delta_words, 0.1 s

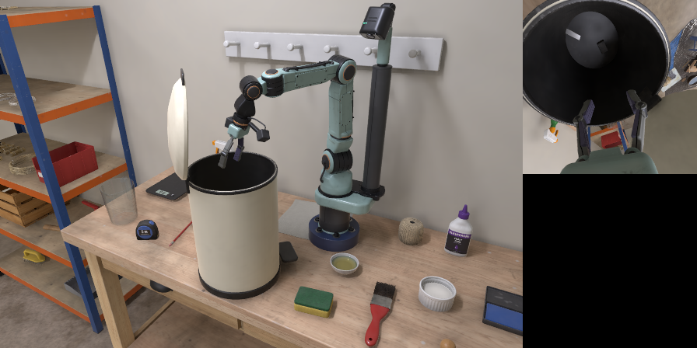R -99 426 938, -32 94 7, -52 -11 -85, 55. Camera 806, -2 45 89, 100 4 0

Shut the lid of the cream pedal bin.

R left 4 up 15 near 2 cw 1 tipleft 1 close 9
